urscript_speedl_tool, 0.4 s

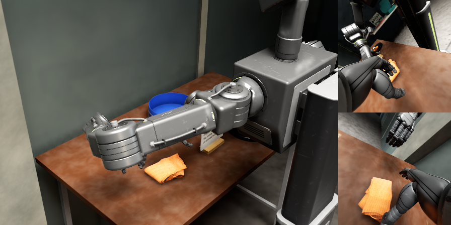R 19 852 1139, 0 100 0, -98 0 -21, 81, tips 13 -31 89, 18 110 90, 3 110 91, -11 111 88, -26 103 73. L -106 813 992, 0 100 0, -88 0 -48, 44, tips 13 -11 105, 17 -67 105, 3 -68 105, -11 -68 102, -24 -70 92. Base. Camera 952, 1 52 85, 100 -1 0

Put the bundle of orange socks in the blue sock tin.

speedl(in_tool([0.042, 0.030, 0.123, 0.00, -0.02, -0.26]), a=5) # right
rq_move(0) # right
set_thumb([0.000, 0.000, 0.000]) # right
set_index([0.000, 0.000, 0.000]) # right
set_middle([0.000, 0.000, 0.000]) # right
set_ring([0.000, 0.000, 0.000]) # right
set_little([-0.001, 0.001, -0.003]) # right
speedl(in_tool([0.000, 0.000, 0.000, 0.00, 0.00, 0.00]), a=5) # left
rq_move(114) # left
set_thumb([0.000, 0.000, 0.000]) # left
set_index([0.000, 0.000, 0.000]) # left
set_middle([0.000, 0.000, 0.000]) # left
set_ring([0.000, 0.000, 0.000]) # left
set_little([0.000, 0.000, 0.000]) # left
set_base([0.000, 0.000, 0.000])
